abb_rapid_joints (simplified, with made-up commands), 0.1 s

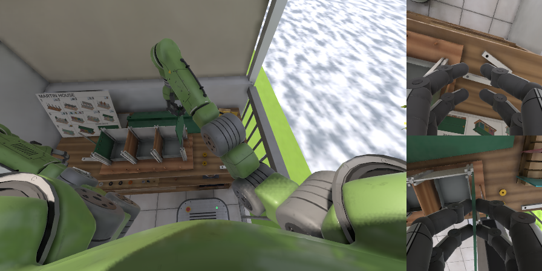R joints -32 31 70 12 118 152 -115, 529 92 339, -5 -1 -100, -10 -99 2, 0, tips 18 -7 146, 18 7 146, -18 7 146, -18 -7 146. L joints 60 13 60 38 124 143 -12, 334 642 231, 0 0 -100, -24 97 0, 13, tips 19 14 146, 18 -15 146, -18 -14 146, -18 15 147. Torso joints 785. Base. Camera 100 0 835, 50 -3 -86, -5 -100 0
T_ROB_R: MoveAbsJ [-32.3,30.6,69.5,11.7,117.7,151.7,-114.7], v10, fine, tool0;
T_ROB_R: g_MoveTo 0.0;
T_ROB_R: Set_thumb [18.4,-6.7,145.8];
T_ROB_R: Set_index [18.4,6.7,145.9];
T_ROB_R: Set_middle [-18.4,6.7,146.1];
T_ROB_R: Set_ring [-18.4,-6.7,146.1];
T_ROB_L: MoveAbsJ [60.3,13.2,59.6,37.6,124.0,142.7,-12.2], v10, fine, tool0;
T_ROB_L: g_MoveTo 12.9;
T_ROB_L: Set_thumb [18.5,14.3,146.2];
T_ROB_L: Set_index [18.4,-14.6,146.4];
T_ROB_L: Set_middle [-18.4,-14.5,146.4];
T_ROB_L: Set_ring [-18.4,14.7,146.8];
Set_torso [784.7];
Set_base [0.0,0.0,0.0];

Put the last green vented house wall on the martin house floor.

T_ROB_R: MoveAbsJ [-33.4,28.7,70.5,11.5,119.0,150.3,-118.4], v150, fine, tool0;
T_ROB_R: Set_thumb [18.4,15.5,132.3];
T_ROB_R: Set_index [18.4,-26.2,124.5];
T_ROB_R: Set_middle [-18.4,-25.4,124.5];
T_ROB_R: Set_ring [-18.4,26.6,123.6];
T_ROB_L: MoveAbsJ [60.3,13.2,59.5,37.6,124.1,142.6,-12.1], v10, fine, tool0;
T_ROB_L: g_MoveTo 13.2;
T_ROB_L: Set_index [18.4,-14.6,146.5];
T_ROB_L: Set_middle [-18.4,-15.0,146.7];
T_ROB_L: Set_ring [-18.4,14.8,146.0];
Set_base [0.0,-0.1,0.0];
